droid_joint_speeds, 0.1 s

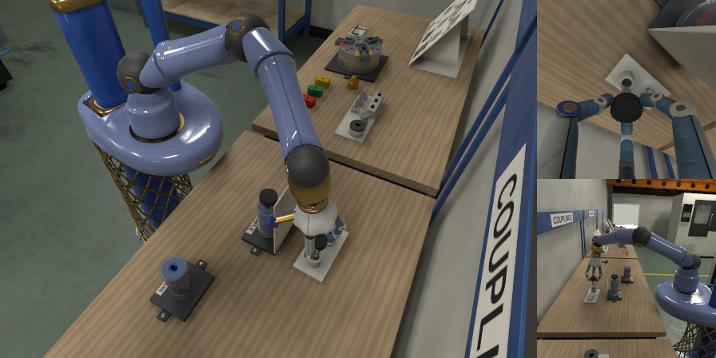R joints 149 -62 118 76 66 72 -148, 649 15 112, 11 14 -98, -36 93 9, 39, tips 0 -29 147, 25 15 146, -20 12 146. Torso joints 594. Base. Camera 843 -350 783, -45 48 -75, 74 68 -1

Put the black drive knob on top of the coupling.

[0.03, 0.16, -0.23, -0.17, -0.12, 0.24, 0.62, 0.83, 0.000, 0.000, 0.000, 0.000, 0.000, 0.000, 0.000, 0.000, 0.000, 0.000, 0.000, 0.000, 0.00]
